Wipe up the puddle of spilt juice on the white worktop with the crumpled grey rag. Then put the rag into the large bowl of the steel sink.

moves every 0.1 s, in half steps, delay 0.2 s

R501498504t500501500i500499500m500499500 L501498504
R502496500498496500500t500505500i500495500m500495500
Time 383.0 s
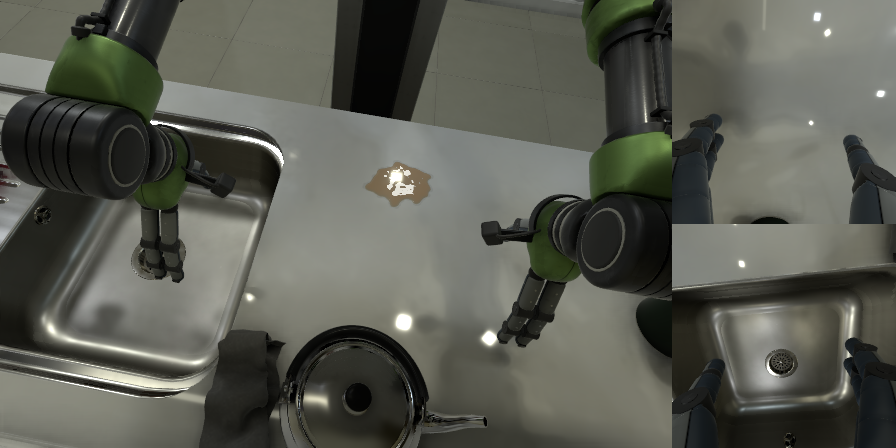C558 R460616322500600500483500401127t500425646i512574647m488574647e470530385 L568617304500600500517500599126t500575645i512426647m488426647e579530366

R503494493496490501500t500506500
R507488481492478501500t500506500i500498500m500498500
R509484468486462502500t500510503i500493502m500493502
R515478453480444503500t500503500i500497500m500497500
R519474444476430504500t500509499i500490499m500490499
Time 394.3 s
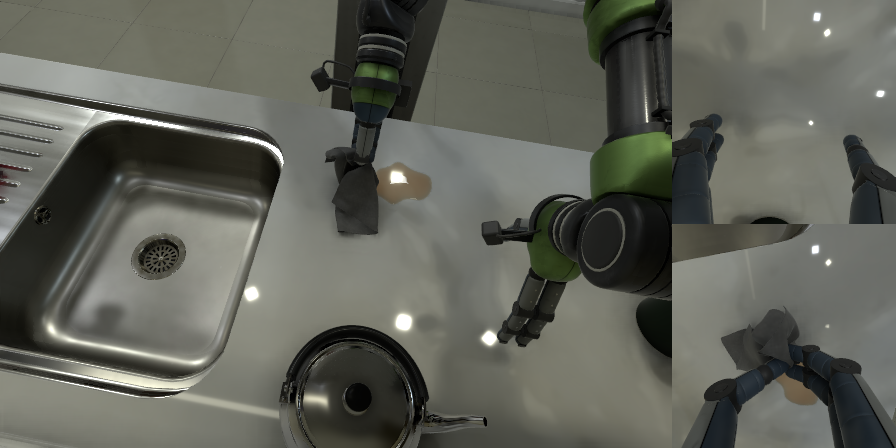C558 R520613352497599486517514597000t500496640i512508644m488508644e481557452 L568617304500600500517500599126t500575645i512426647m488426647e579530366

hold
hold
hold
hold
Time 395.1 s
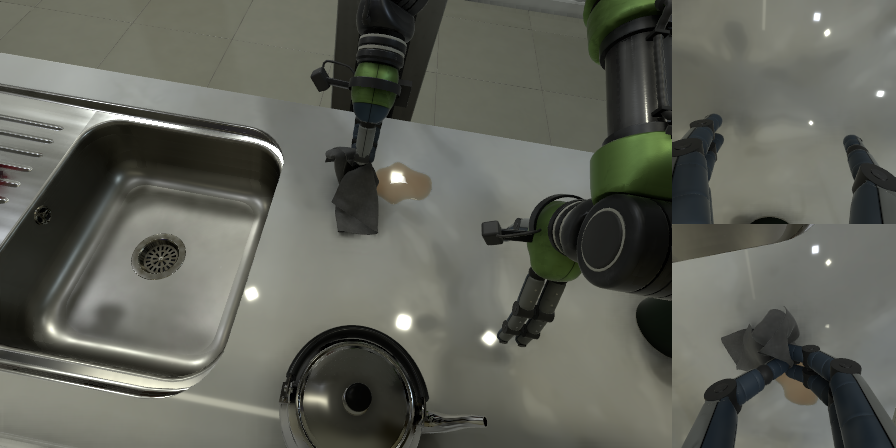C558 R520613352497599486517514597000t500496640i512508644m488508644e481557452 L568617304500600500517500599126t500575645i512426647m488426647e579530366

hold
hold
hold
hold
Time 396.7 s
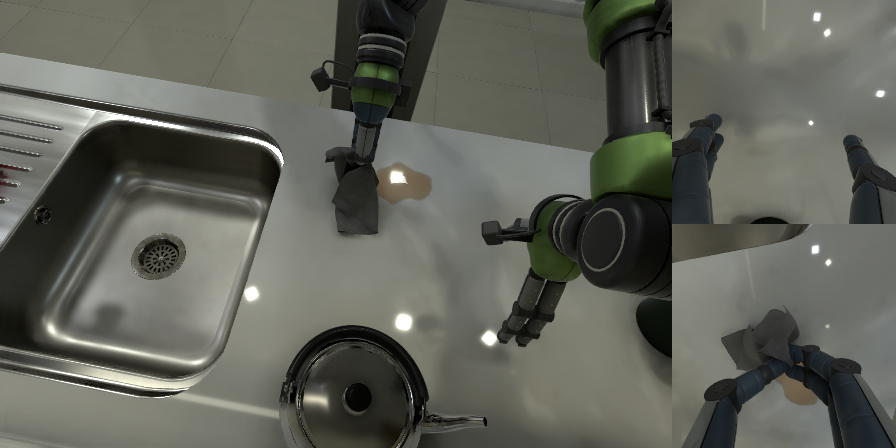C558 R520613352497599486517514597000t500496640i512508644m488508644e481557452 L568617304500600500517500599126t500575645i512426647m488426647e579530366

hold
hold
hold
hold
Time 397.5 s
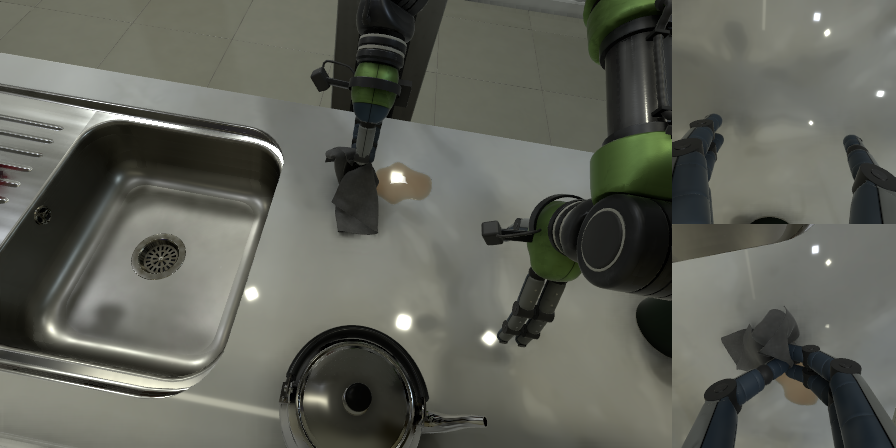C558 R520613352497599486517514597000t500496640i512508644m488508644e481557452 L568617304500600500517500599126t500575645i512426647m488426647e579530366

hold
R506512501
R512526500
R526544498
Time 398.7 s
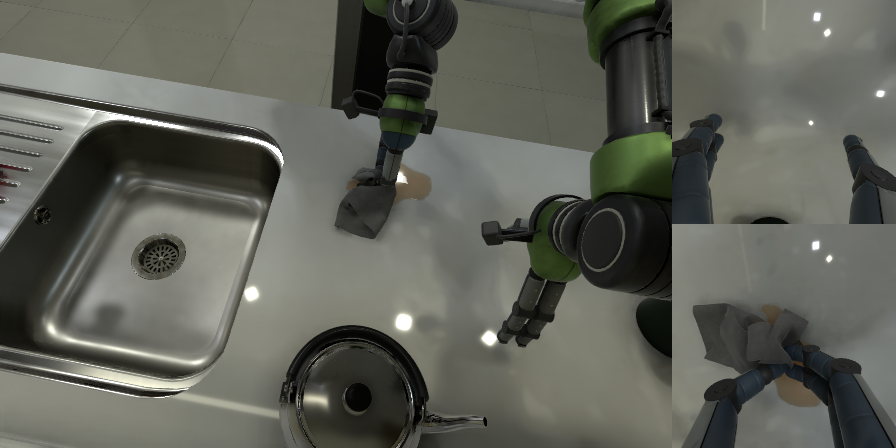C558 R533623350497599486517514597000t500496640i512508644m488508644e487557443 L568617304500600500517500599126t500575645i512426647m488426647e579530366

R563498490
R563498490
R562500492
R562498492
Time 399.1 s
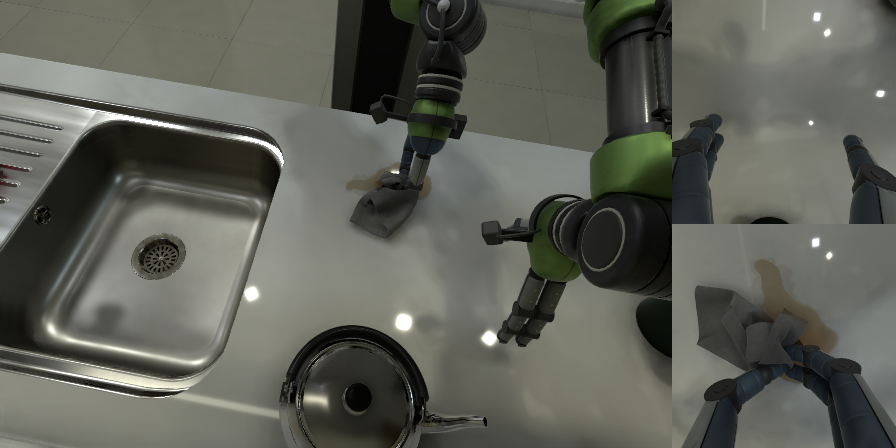C558 R543623348497599486517514597000t500496640i512508644m488508644e493556437 L568617304500600500517500599126t500575645i512426647m488426647e579530366

R562500494
R559498503
R553498516
R536498535
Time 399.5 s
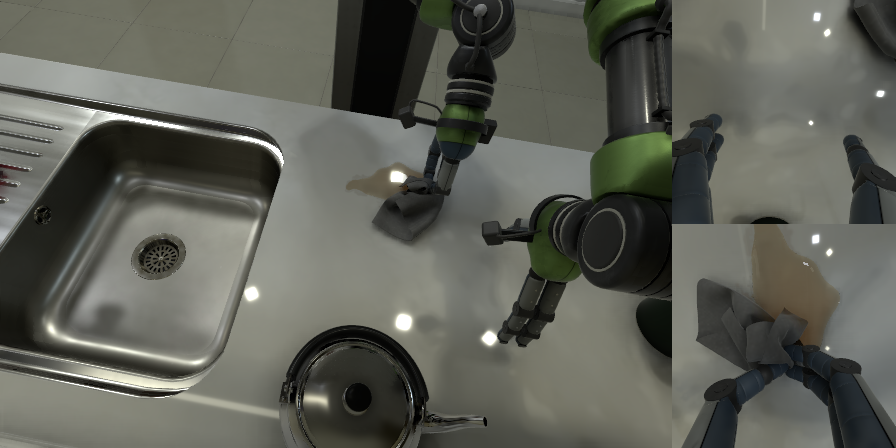C558 R553623346497599486517514597000t500496640i512508644m488508644e499554432 L569617304500600500517500599126t500575645i512426647m488426647e579530366

R516500546
R488500549
R464500540
R448498529
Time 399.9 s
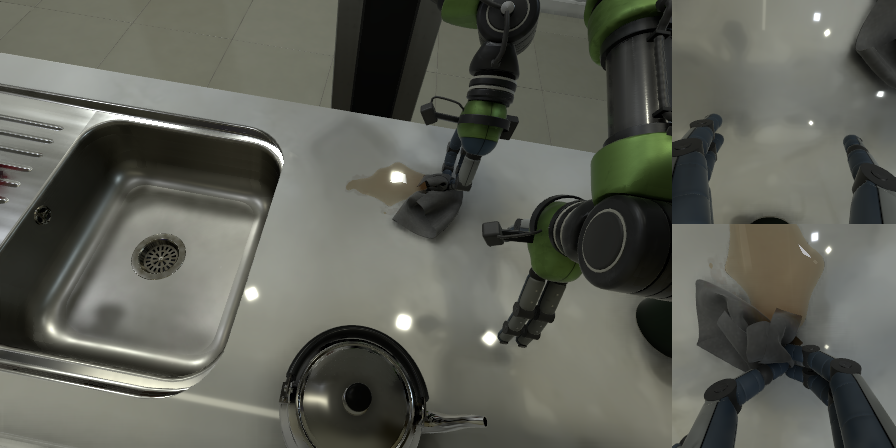C558 R558623351497599486517514597000t500496640i512508644m488508644e500554434 L569617304500600500517500599126t500575645i512426647m488426647e579530366

R440500520
R437500514
R437500512
R435498512
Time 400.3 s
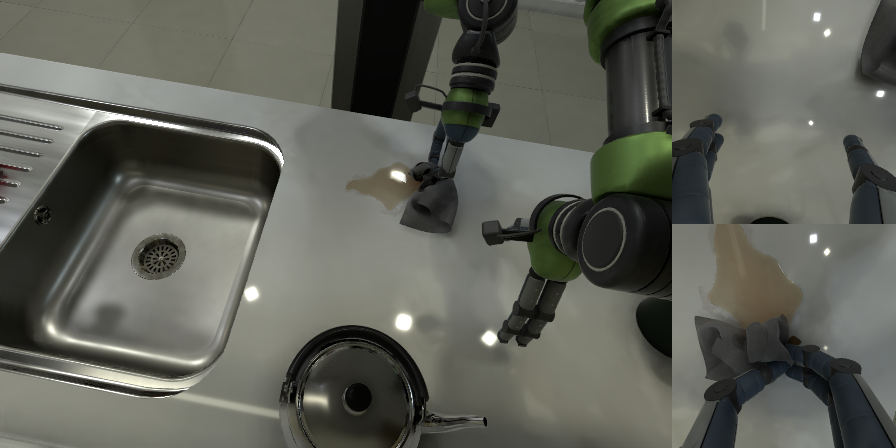C558 R551623355498599486517514597000t500496640i512508644m488508644e493556440 L569617304500600500517500599126t500575645i512426647m488426647e579530366

R437498514
R435500514
R437500514
R435500512
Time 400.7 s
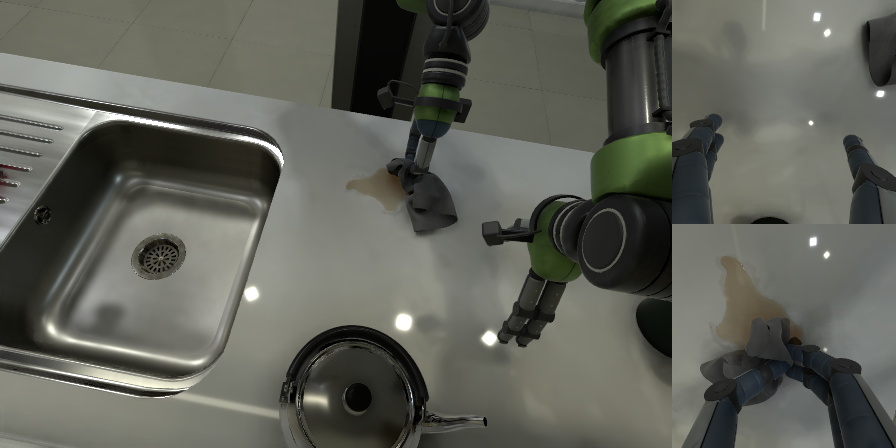C558 R541623357498599486517514597000t500496640i512508644m488508644e486557445 L569617304500600500517500599126t500575645i512426647m488426647e579530366

R435500512
R435500512
R439498514
R445498525
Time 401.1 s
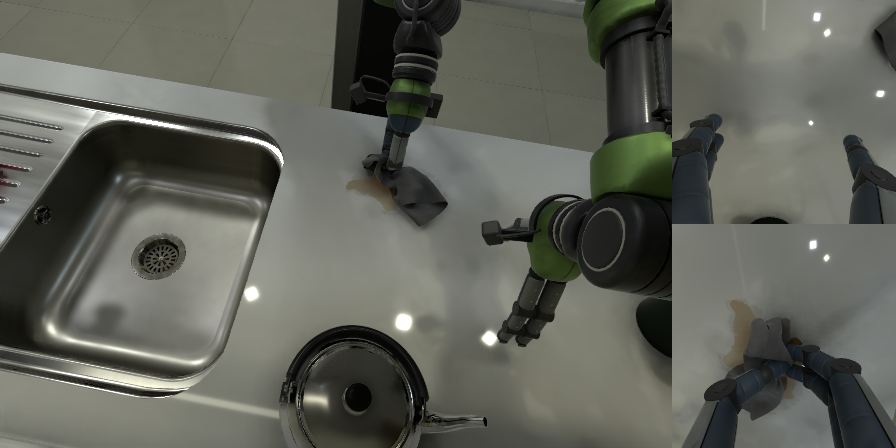C558 R531623359498599486517514598000t500496640i512508644m488508644e481557451 L568617304500600500517500599126t500575645i512426647m488426647e579530366

R455500536
R479500546
R500500551
R527500540
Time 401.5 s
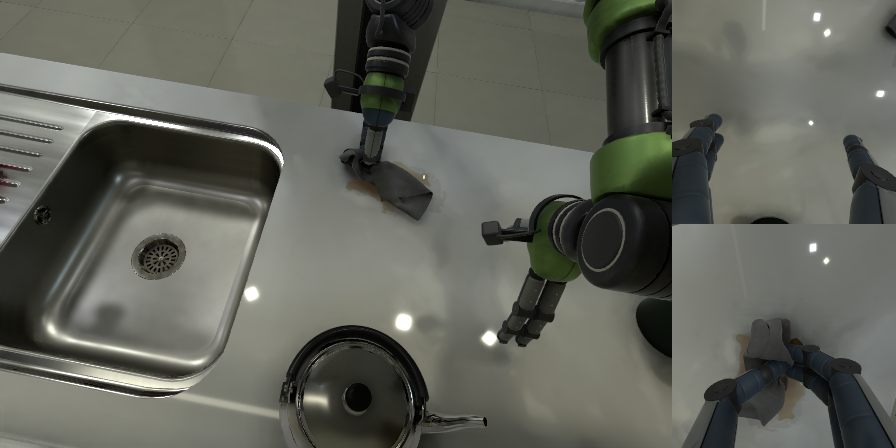C558 R523623362498599486517514598000t500496640i512508644m488508644e477557457 L568617304500600500517500599126t500575645i512426647m488426647e579530366

R546498523
R558500507
R562500496
R564500492
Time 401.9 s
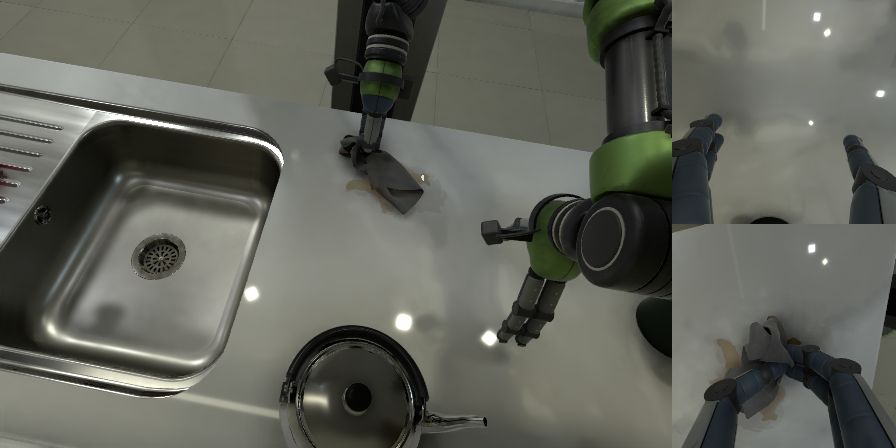C558 R527623368497599486517515597000t500496640i512508644m488508644e476557457 L568617304500600500517500599126t500575645i512426647m488426647e579530366

R564498492
R564498492
R562498492
R562498492
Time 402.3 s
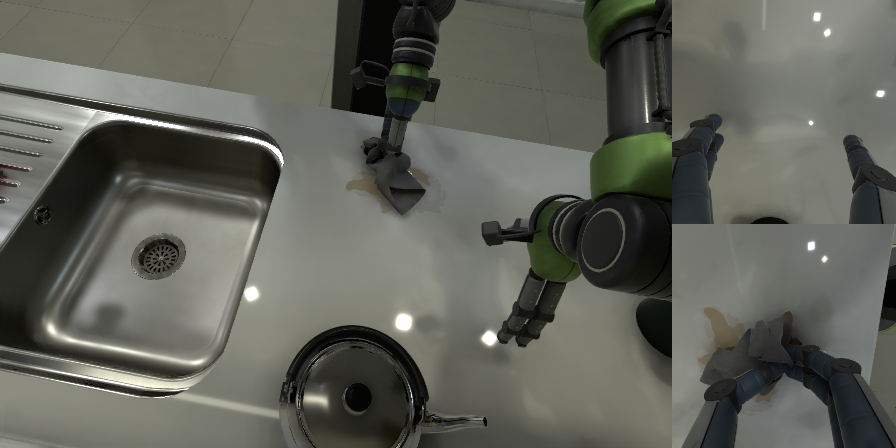C558 R537623366497599486517514597000t500496640i512508644m488508644e481557451 L568617304500600500517500599126t500575645i512426647m488426647e579530366

R562500492
R563498490
R563498490
R562498492
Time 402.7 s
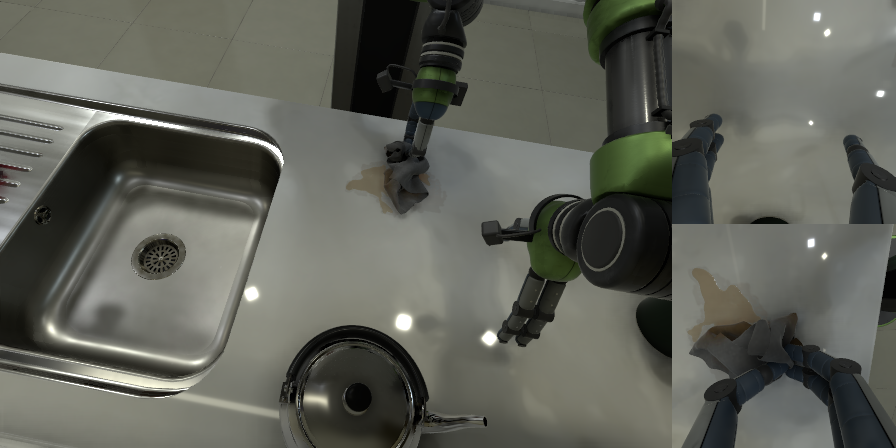C558 R546623365497599486517515597000t500496640i512508644m488508644e487557445 L568617304500600500517500599126t500575645i512426647m488426647e579530366

R562498492
R556498493
R547498492
R530500497
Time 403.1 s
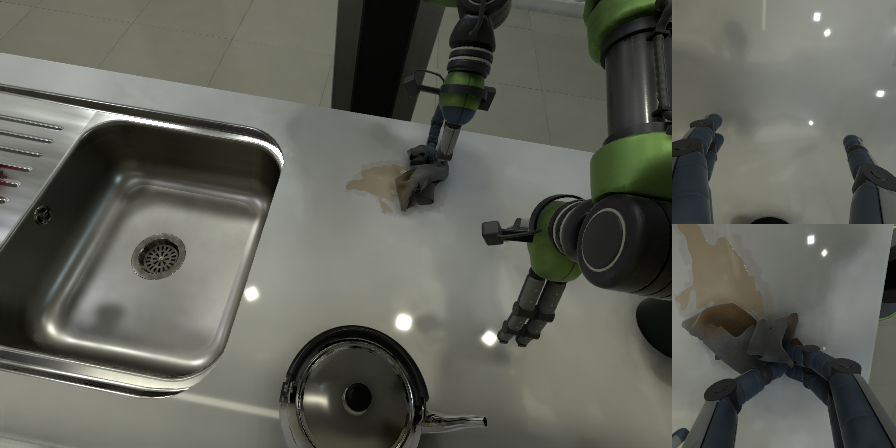C558 R556623363497599486517514597000t500496640i512508644m488507644e495556440 L569617304500600500517500599126t500575645i512426647m488426647e579530366

R516500499
hold
hold
hold
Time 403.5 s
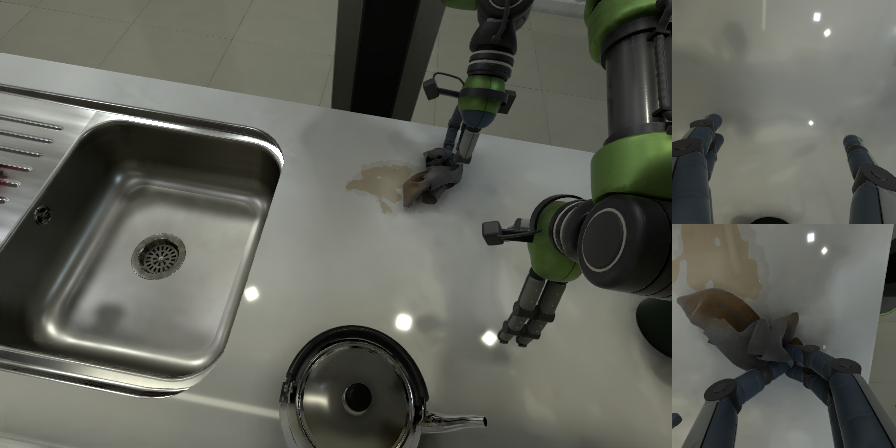C558 R561623362497599486517514597000t500496640i512508644m488507644e498555438 L569617304500600500517500599126t500575645i512426647m488426647e579530366

hold
hold
hold
R498500500
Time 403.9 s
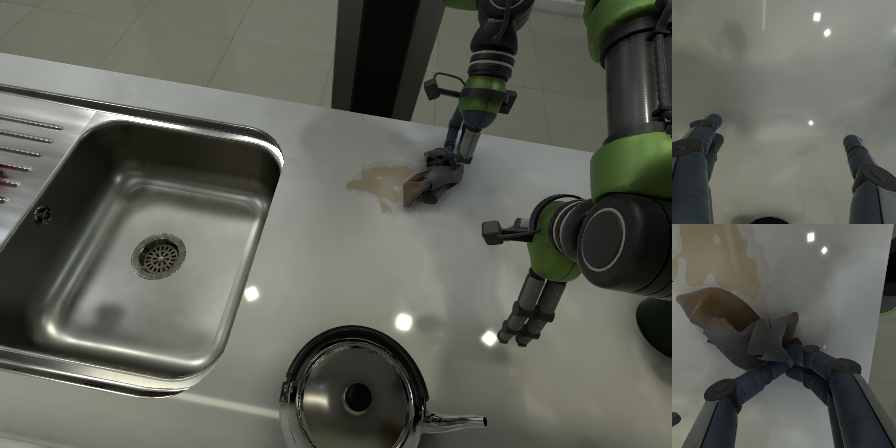C558 R561623362497599486517514597000t500496640i512508644m488507644e498555438 L569617304500600500517500599126t500575645i512426647m488426647e579530366

hold
hold
hold
R500500512
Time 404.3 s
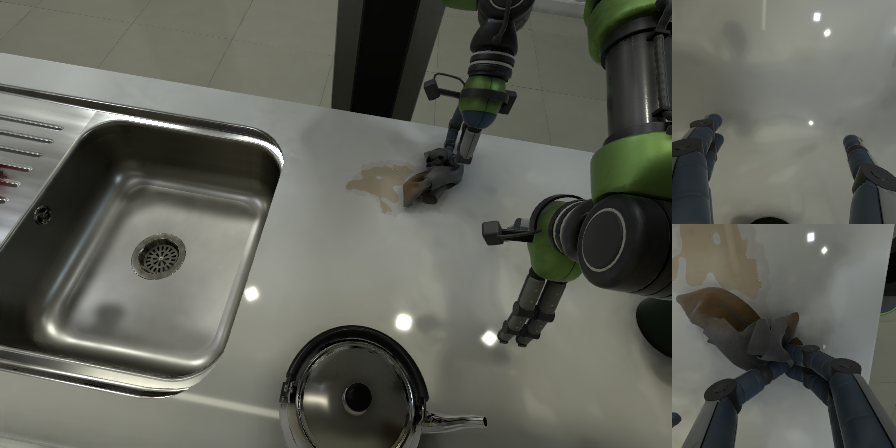C558 R561623362497599486517514597000t500496640i512508644m488508644e498555438 L569617304500600500517500599126t500575645i512426647m488426647e579530366

R498500523
R482500527
R463500524
R446500519
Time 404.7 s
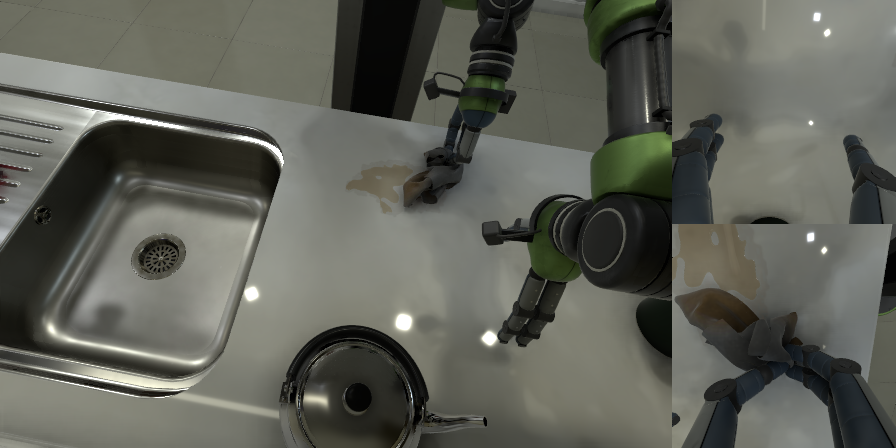C558 R561623364497599486517514597000t500496640i512508644m488507644e497555440 L569617304500600500517500599126t500575645i512426647m488426647e579530366

R440498516
R437498512
R437498512
R439500512
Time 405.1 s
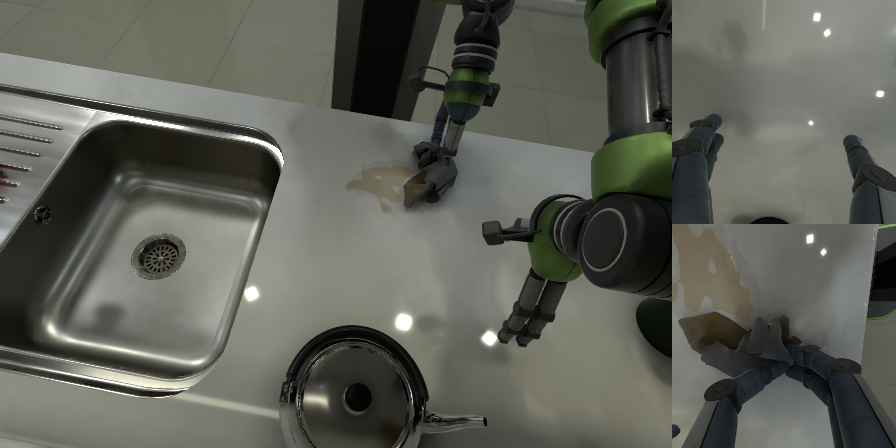C558 R554623366497599486517514597000t500496640i512508644m488507644e490557444 L569617304500600500517500599126t500575645i512426647m488426647e579530366

R439500514
R439500514
R437500512
R437500512
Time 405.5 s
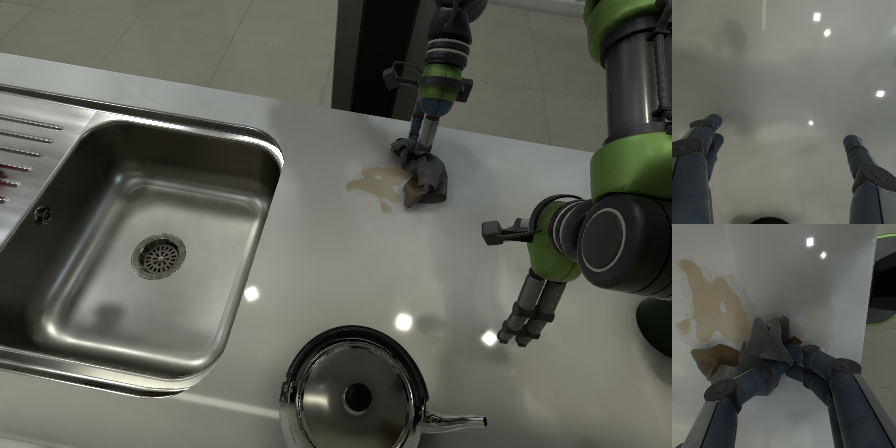C558 R544623368498599486517514597000t500496640i512508644m488507644e483557449 L569617304500600500517500599126t500575645i512426647m488426647e579530366

R437500512
R439500514
R439498512
R440500508
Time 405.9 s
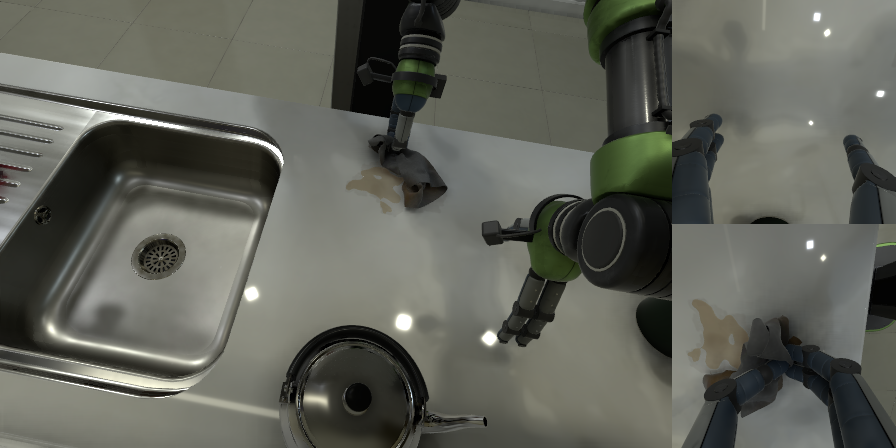C558 R534623370498599486517514598000t500496640i512508644m488507644e477557455 L568617304500600500517500599126t500575645i512426647m488426647e579530366

R441500501
R455498483
R473500468
R502498459
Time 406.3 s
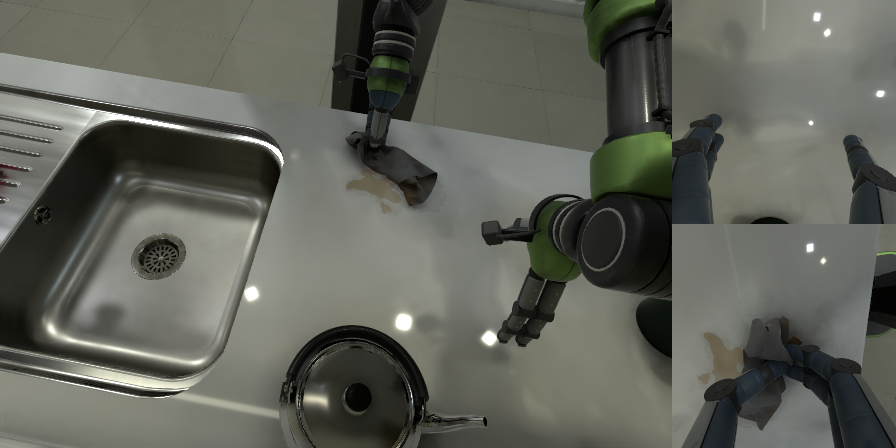C558 R525623370498599486517514598000t500496640i512508644m488508644e473556460 L568617304500600500517500599126t500575645i512426647m488426647e579530366

R527500463
R545498475
R556498483
R559498490
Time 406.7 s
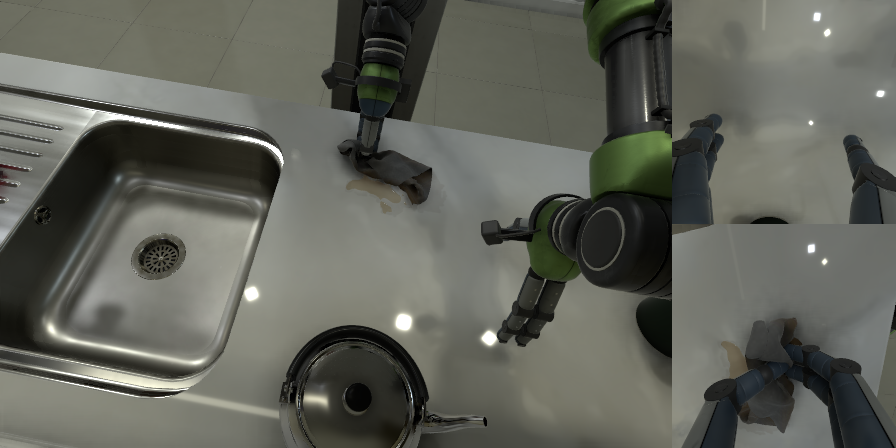C558 R525623364498599486517514597000t500496640i512508644m488507644e477557456 L568617304500600500517500599126t500575645i512426647m488426647e579529366

R562500492
R562498492
R559500490
R561498490
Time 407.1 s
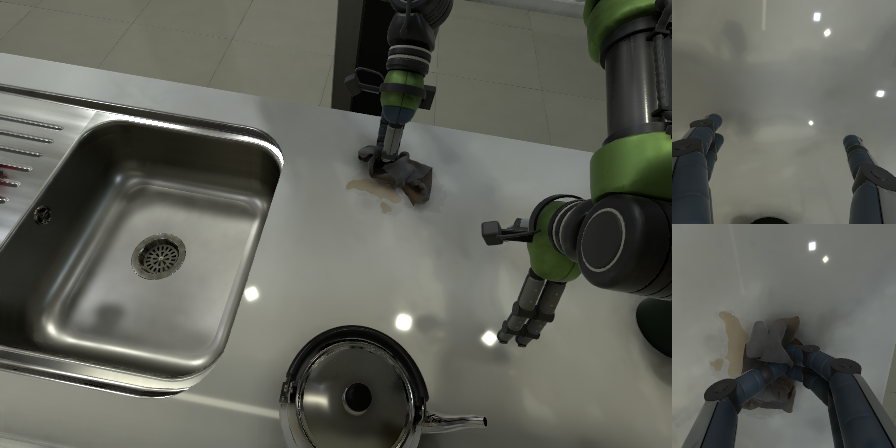C558 R534623362497599486517514597000t500496640i512508644m488507644e482557450 L568617304500600500517500599126t500575645i512426647m488426647e579530366

R561498490
R562500492
R562498492
R560498492
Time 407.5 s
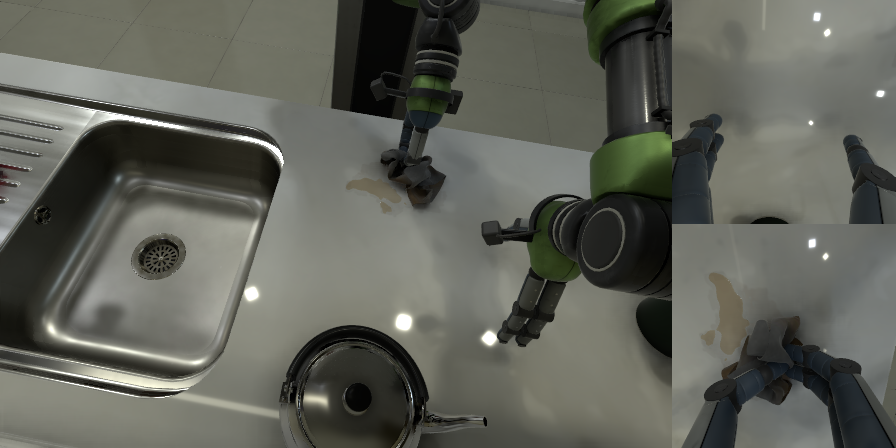C558 R544623361497599486517514597000t500496640i512508644m488507644e488557444 L568617304500600500517500599126t500575645i512426647m488426647e579530366

R559498490
R557500487
R554498481
R536498470
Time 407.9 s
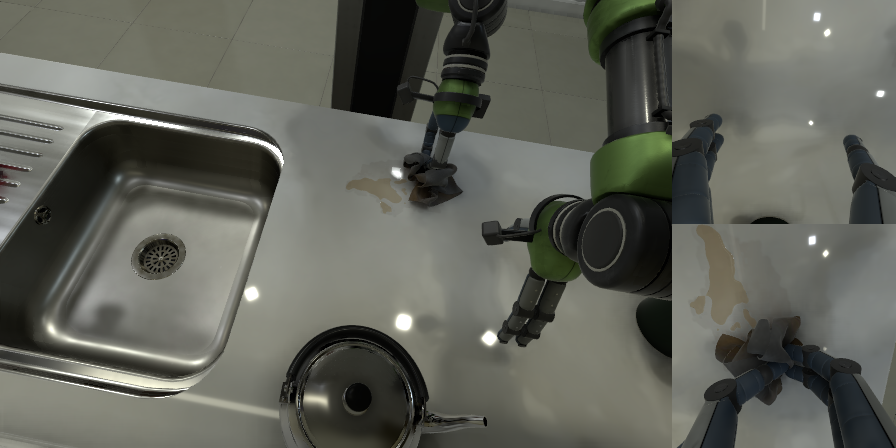C558 R553623359497599486517514597000t500496640i512508644m488507644e495556439 L569617304500600500517500599126t500575645i512426647m488426647e579530366

R514498459
R486498462
R463498473
R448500492
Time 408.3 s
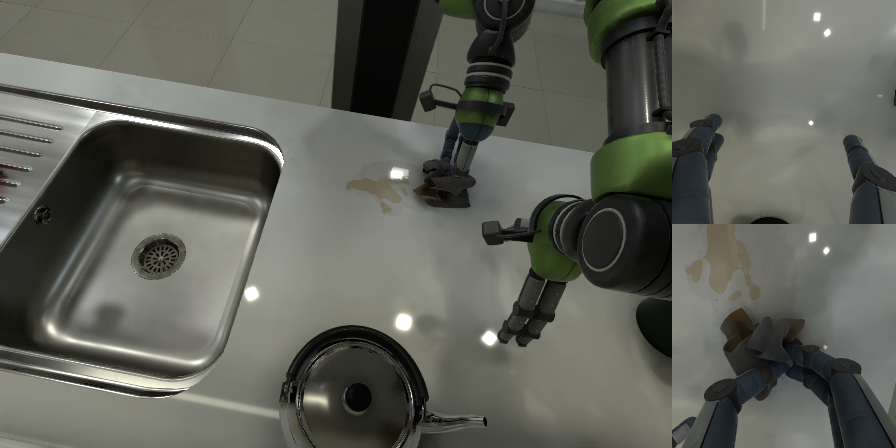C558 R559623354497599486517514597000t500496640i512508644m488507644e500554435 L569617304500600500517500599126t500575645i512426647m488426647e579530366

R440500504
R439498510
R437500512
R437500514
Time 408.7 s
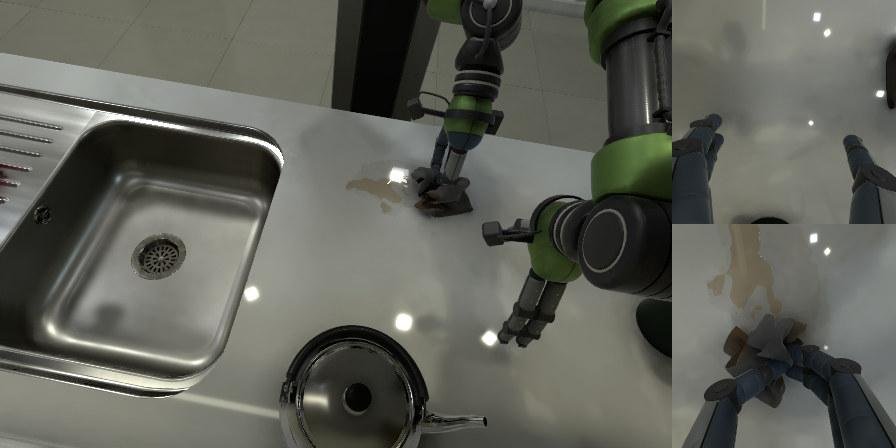C558 R552623352497599486517514598000t500496640i512508644m488507644e495555437 L569617304500600500517500599126t500575645i512426647m488426647e579530366

R437500512
R439500514
R439498512
R439498514
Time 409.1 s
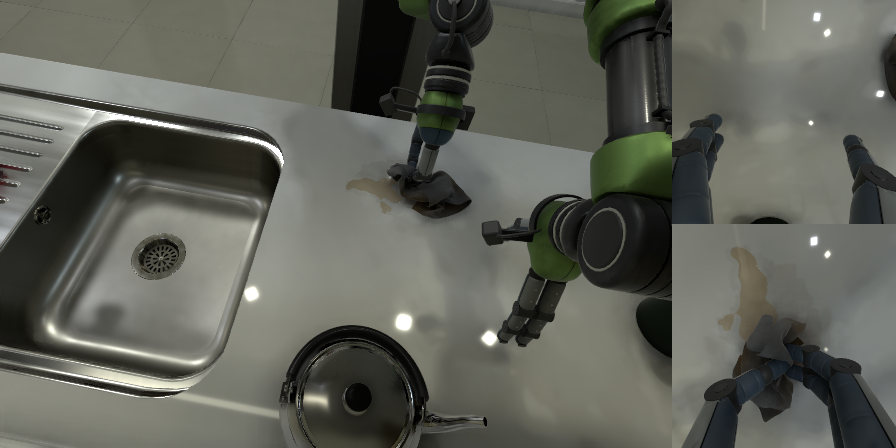C558 R542623353498599486517514597000t500496640i512508644m488507644e488557443 L569617304500600500517500599126t500575645i512426647m488426647e579530366

R437500512
R437500514
R437498512
R437500514
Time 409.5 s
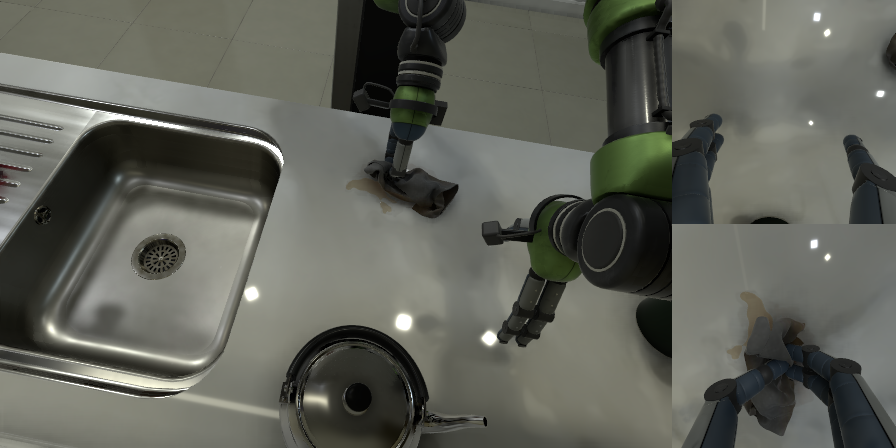C558 R532623355498599486517514597000t500496640i512508644m488507644e483557448 L568617304500600500517500599126t500575645i512426647m488426647e579530366

R439498512
R439500512
R439500512
R439500512
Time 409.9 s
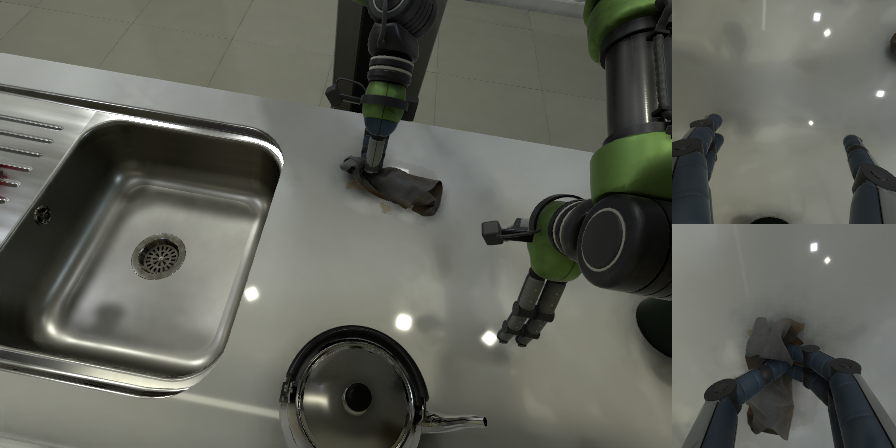C558 R523623357498599486517514598000t500496640i512508644m488507644e479557454 L568617304500600500517500599126t500575645i512426647m488426647e579530366

R439500514
R445498513
R455498511
R471498507
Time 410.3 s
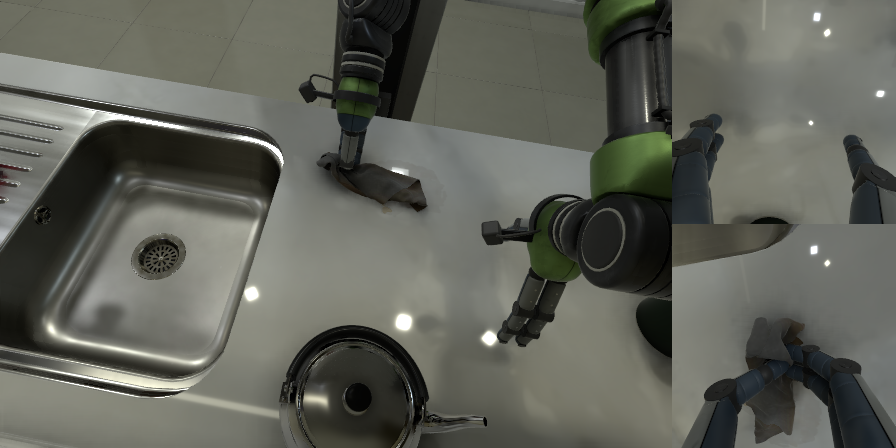C558 R513623358498599486517514598000t500496640i512508644m488507644e477557459 L568617304500600500517500599126t500575645i512426647m488426647e579530366

hold
R494500503
hold
hold
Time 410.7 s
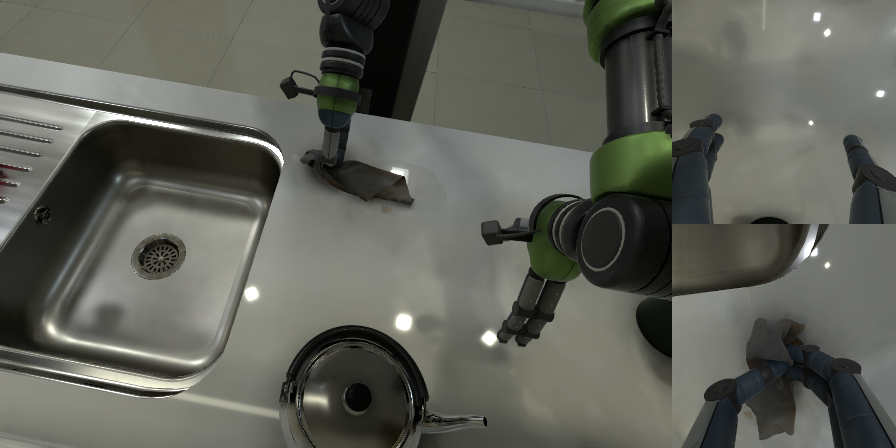C558 R508623359498599486517514597000t500496640i512508644m488507644e476556461 L568617304500600500517500599126t500575645i512426647m488426647e579530366

hold
hold
hold
hold
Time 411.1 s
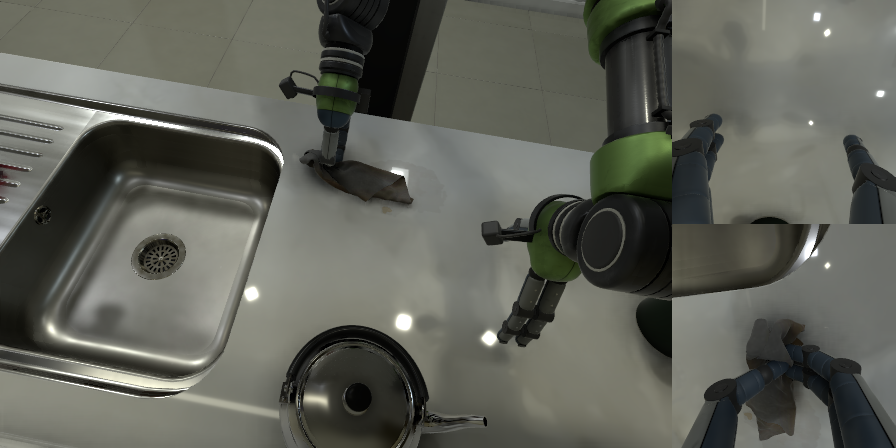C558 R508623359497599486517514597000t500496640i512508644m488507644e476556462 L568617304500600500517500599126t500575645i512426647m488426647e579530366

hold
hold
hold
hold
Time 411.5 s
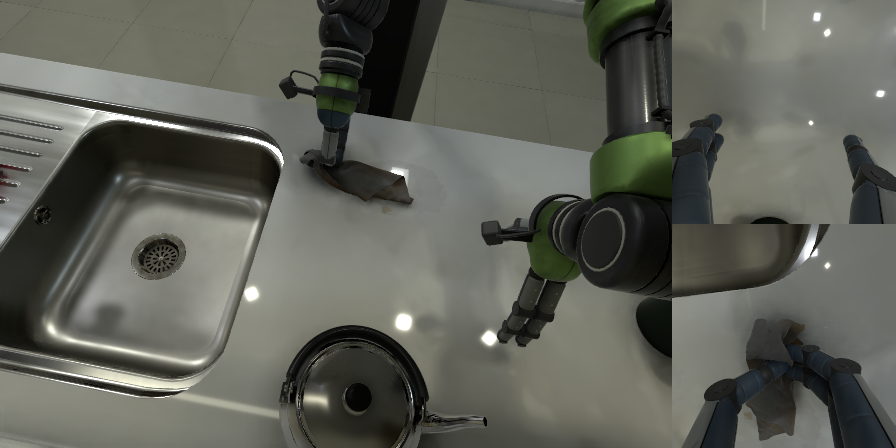C558 R508623359497599486517514597000t500496640i512508644m488507644e476556462 L568617304500600500517500599126t500575645i512426647m488426647e579530366

hold
hold
hold
hold
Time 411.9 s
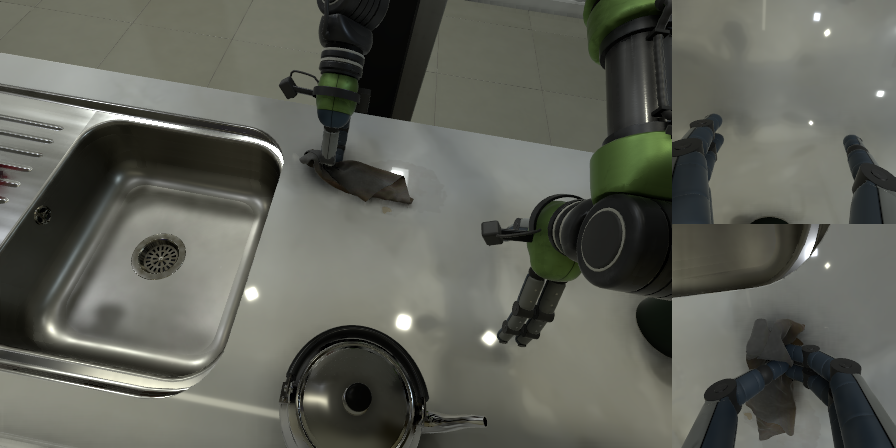C558 R508623359497599486517514597000t500496640i512508644m488507644e476556462 L568617304500600500517500599126t500575645i512426647m488426647e579530366

hold
hold
hold
hold
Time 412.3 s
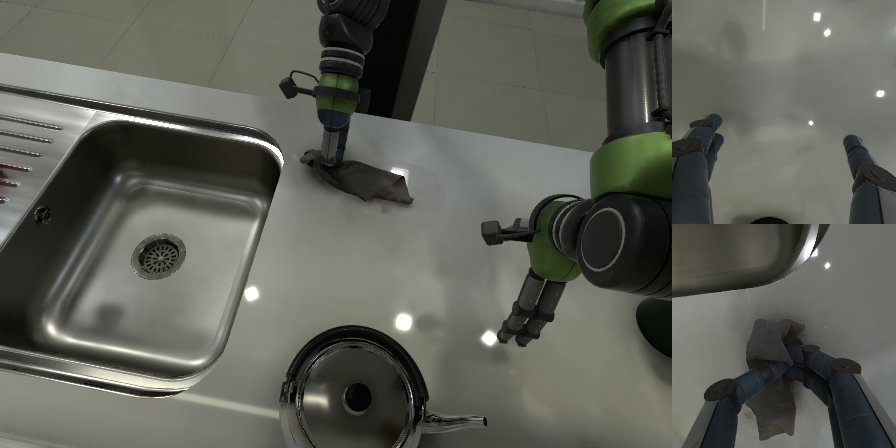C558 R508623359497599486517514597000t500496640i512508644m488507644e476556462 L568617304500600500517500599126t500575645i512426647m488426647e579530366

hold
hold
hold
hold
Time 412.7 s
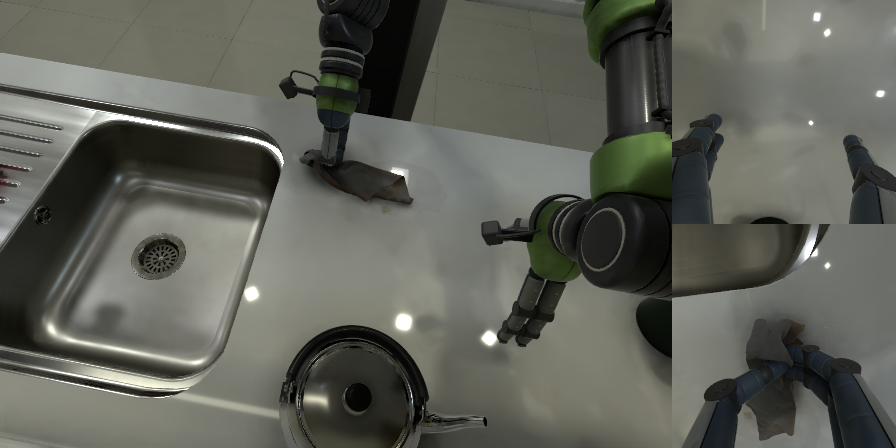C558 R508623359497599486517514597000t500496640i512508644m488507644e476556462 L568617304500600500517500599126t500575645i512426647m488426647e579530366

hold
hold
hold
hold
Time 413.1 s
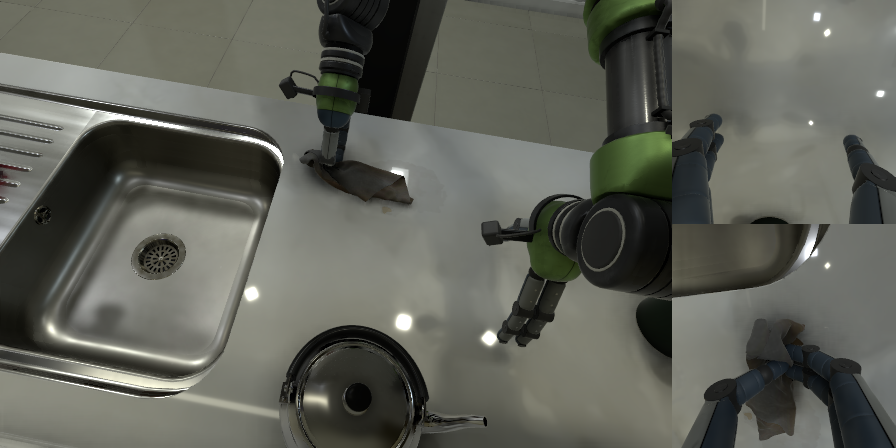C558 R508623359497599486517514597000t500496640i512508644m488507644e476556462 L568617304500600500517500599126t500575645i512426647m488426647e579530366

hold
hold
hold
hold
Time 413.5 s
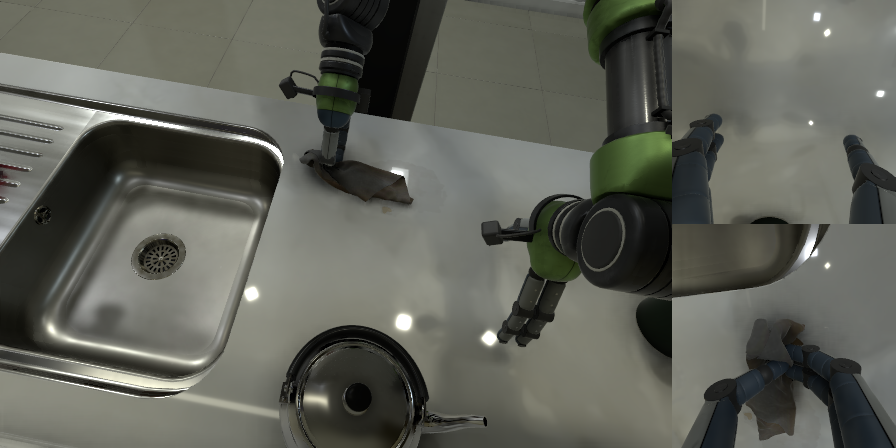C558 R508623359497599486517514597000t500496640i512508644m488507644e476556462 L568617304500600500517500599126t500575645i512426647m488426647e579530366

hold
hold
hold
hold
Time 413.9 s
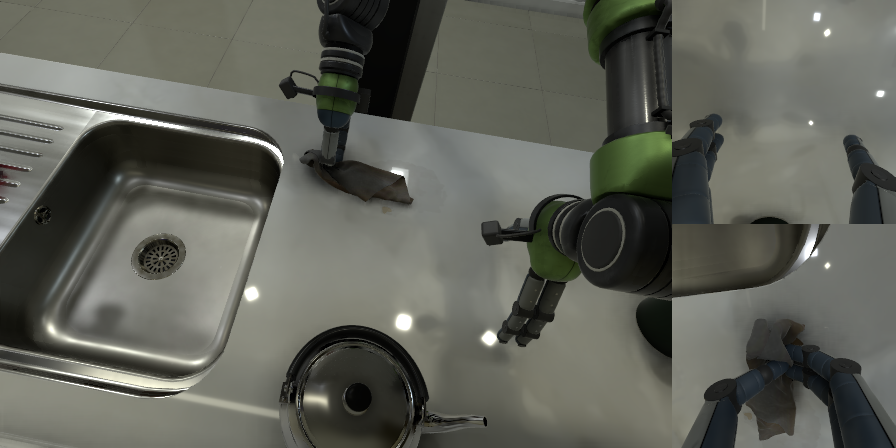C558 R508623359497599486517514597000t500496640i512508644m488507644e476556462 L568617304500600500517500599126t500575645i512426647m488426647e579530366

hold
hold
hold
hold
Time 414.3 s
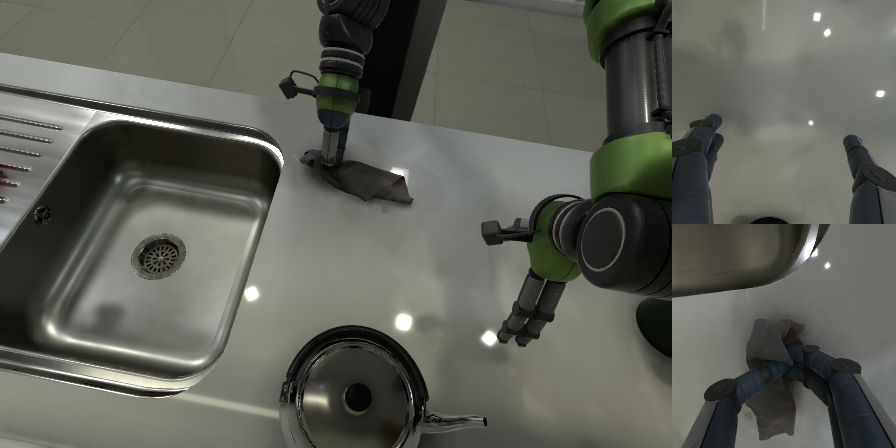C558 R508623359497599486517514597000t500496640i512508644m488507644e476556462 L568617304500600500517500599126t500575645i512426647m488426647e579530366

hold
R505500491
R513500480
R521498466
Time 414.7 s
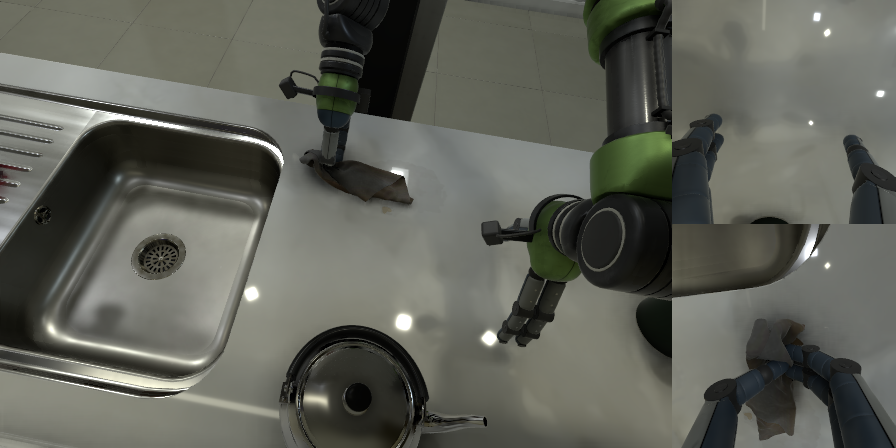C558 R508623359497599486517514597000t500496640i512508644m488507644e476556461 L568617304500600500517500599126t500575645i512426647m488426647e579530366

R528498457
R532498450
R534500450
R539500451
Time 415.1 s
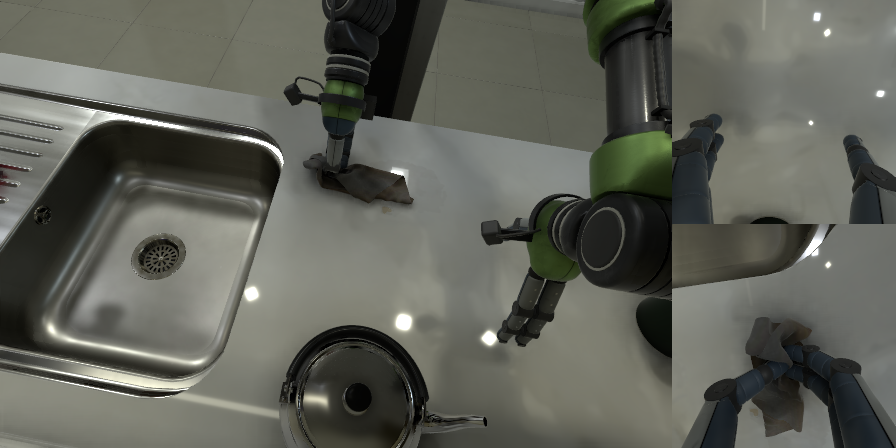C558 R511623354497599486517514597000t500496640i512508644m488507644e479557455 L568617304500600500517500599126t500575645i512426647m488426647e579530366

R542498457
R549498466
R555498475
R558500483
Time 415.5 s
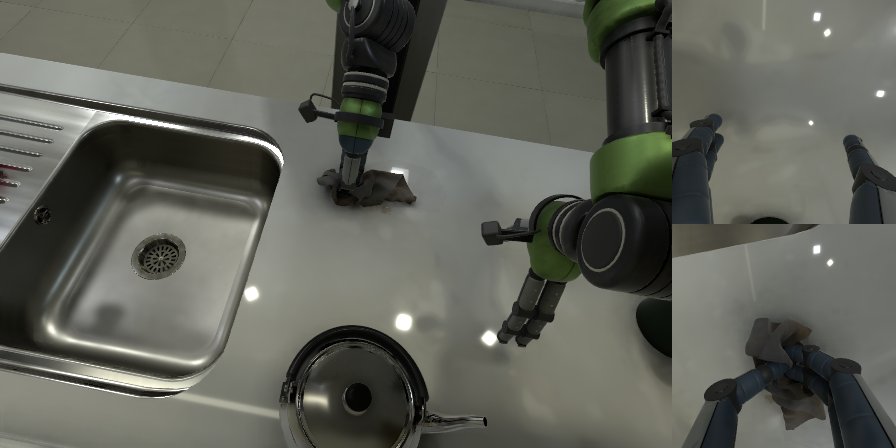C558 R518623346497599486517514598000t500496640i512508644m488507644e484557446 L568617304500600500517500599126t500575645i512426647m488426647e579530366

R561498486
R561498486
R561500488
R563498486
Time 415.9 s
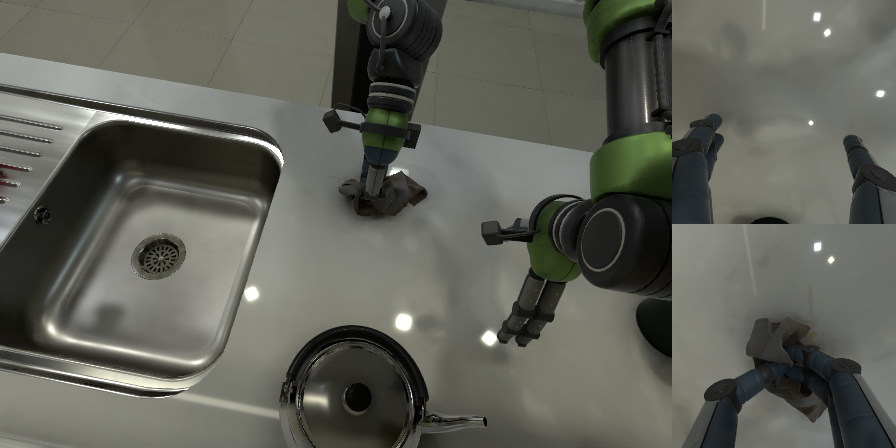C558 R527623343497599486517514597000t500496640i512508644m488507644e488557441 L568617304500600500517500599126t500575645i512426647m488426647e579530366

R561498486
R561498486
R561498486
R561500488
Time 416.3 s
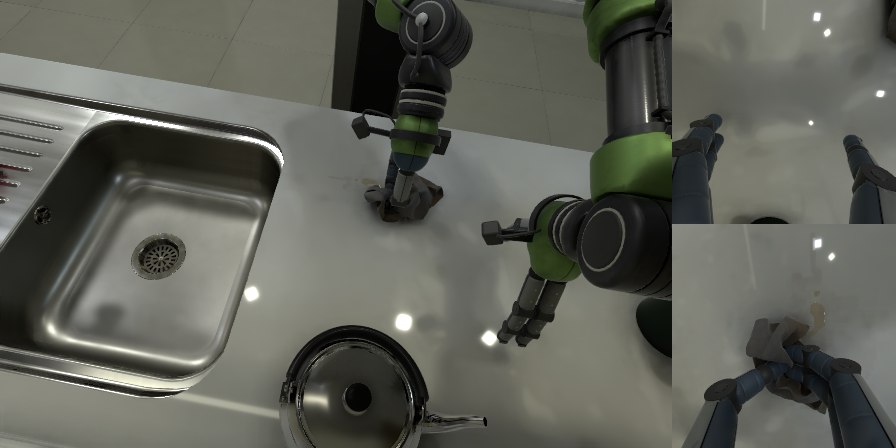C558 R536623340497599486517514597000t500496640i512508644m488507644e493555435 L568617304500600500517500599126t500575645i512426647m488426647e579530366

R559498490
R553498504
R540498520
R511500531
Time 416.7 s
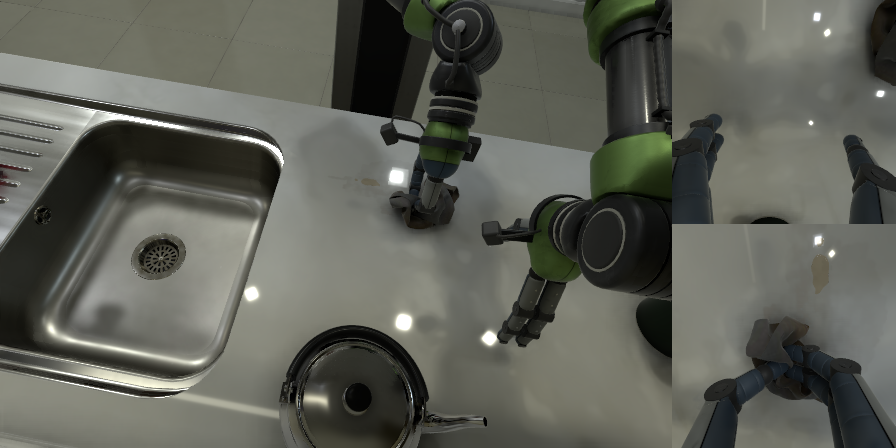C558 R546623338497599486517514597000t500496640i512508644m488507644e498553430 L569617304500600500517500599126t500575645i512426647m488426647e579530366

R479500532
R455500525
R442498519
R438498516
